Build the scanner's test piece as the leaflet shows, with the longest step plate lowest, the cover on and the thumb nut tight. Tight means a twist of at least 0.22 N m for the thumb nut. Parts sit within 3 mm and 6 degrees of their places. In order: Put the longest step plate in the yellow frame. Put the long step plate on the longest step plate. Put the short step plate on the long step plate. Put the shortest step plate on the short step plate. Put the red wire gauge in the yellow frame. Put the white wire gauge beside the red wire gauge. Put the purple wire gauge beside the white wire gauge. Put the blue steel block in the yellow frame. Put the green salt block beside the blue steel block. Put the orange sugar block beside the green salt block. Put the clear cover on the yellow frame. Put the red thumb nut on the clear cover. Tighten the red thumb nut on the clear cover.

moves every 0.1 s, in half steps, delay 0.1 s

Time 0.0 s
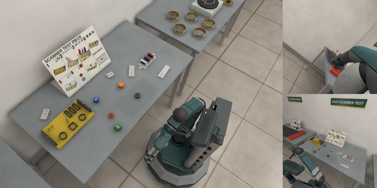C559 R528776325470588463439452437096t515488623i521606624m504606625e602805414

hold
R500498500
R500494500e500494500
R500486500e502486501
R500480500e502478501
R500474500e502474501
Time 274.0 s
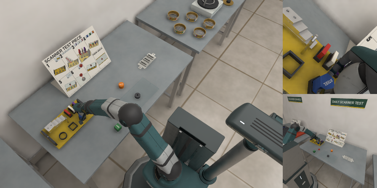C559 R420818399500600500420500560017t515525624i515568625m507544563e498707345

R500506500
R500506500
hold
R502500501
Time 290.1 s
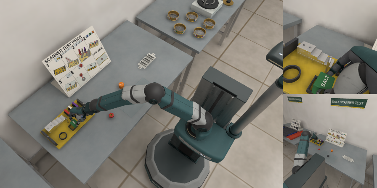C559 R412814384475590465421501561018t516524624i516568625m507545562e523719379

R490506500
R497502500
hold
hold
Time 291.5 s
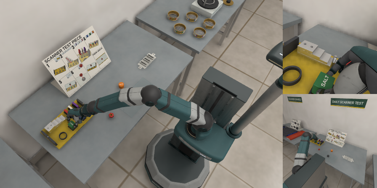C559 R409818384474590465420500561018t516524625i516568625m507545562e520723379

R500504500
R500506500
R500508500
R500500500
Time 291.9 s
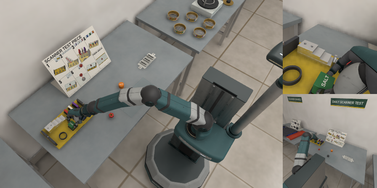C559 R409819384473590465420500561018t516524625i516568625m507545562e520724379

hold
hold
hold
hold
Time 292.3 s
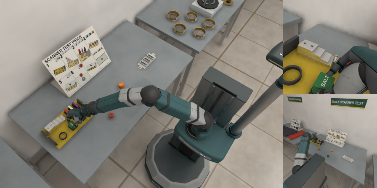C559 R409819384474590465420500561018t516524625i515568625m507545562e520724379

hold
hold
hold
R503500500
R502502501
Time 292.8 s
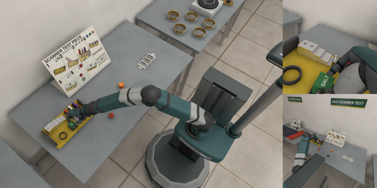C559 R409819384474590465420500561018t516524625i515568625m507545562e520723379

R500504500
R500506500
R500504500
R500504500
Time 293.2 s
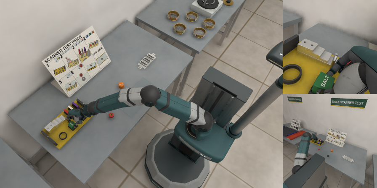C559 R409820384474590465420500561018t516524625i515568625m507545562e520724379

hold
R500502497500500500500
R501502498
hold
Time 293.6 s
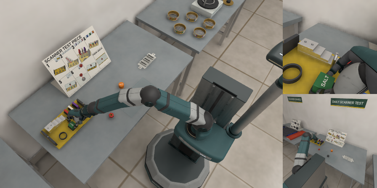C559 R409820384474590465420500561018t516524625i515568625m507545562e520724379

R502502501
R500504500
hold
R500502500
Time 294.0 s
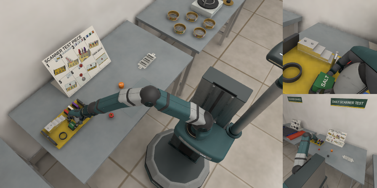C559 R409821384473590465420500561018t516524625i516568625m507545562e520724379

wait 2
Rt500508498i501493498
Rt500501500i500499500
Rt500498500i500502500
Rt500496500i500504500
Rt500494500i500506500m500499502
Ri500506500m500499506
Ri500504500m500500507
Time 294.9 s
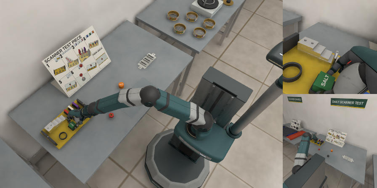C559 R409821384474590465420500561025t516519625i516573625m507545563e520725379

Rt499499500m500500506
Rt499500500m500500506
R500498500
Rm500499504
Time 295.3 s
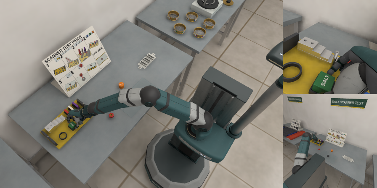C559 R409821384474590465420500561027t515517625i515575625m507544572e520725379

Ri499501500
R500492500
R500476500
R503458500
R512446502
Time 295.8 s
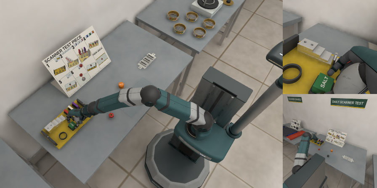C559 R409819384473590465420500561027t515517625i515576625m507543574e520723379

R519444502
R522452502i501500500
R517466501
R508484499
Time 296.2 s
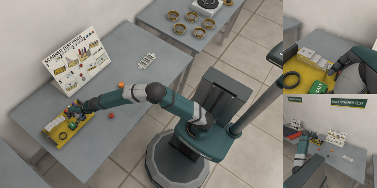C559 R413808385473590465421500561027t515517625i515576625m507543574e526716378

R503496500500500500500
hold
hold
R505498507500502500500t500493500i500508500
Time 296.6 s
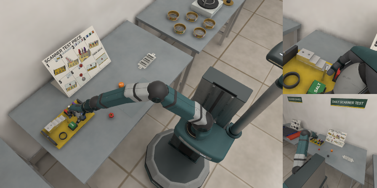C559 R414806385473590465421500561027t515517625i516576625m507543574e527714378

R510498516
R518496528501504498500
R526496537503504497500
R535494549505504497500
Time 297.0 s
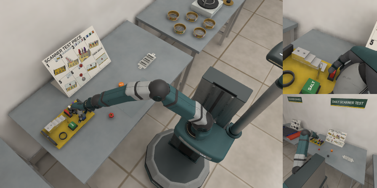C559 R417805389473590466422500563037t515511625i515583625m507543574e529712379

R543494561508502494500
R553492571510500490500
R560494578516496487500
R567494576519490487500
